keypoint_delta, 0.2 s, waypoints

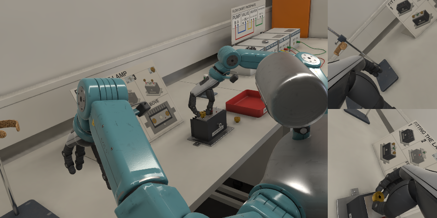R 95 491 1105, 1 100 1, -100 1 1, 17, tips 14 31 124, 24 65 125, 6 62 124. L -187 371 570, 0 100 0, 75 0 -66, 96, tips 15 12 123, 21 -106 124, 4 -106 125. Base. Camera 603, -4 39 92, 99 10 0

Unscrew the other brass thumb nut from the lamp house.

R499500500484500508517500487t502503499i499497499m500501500 L500500499 B500500500
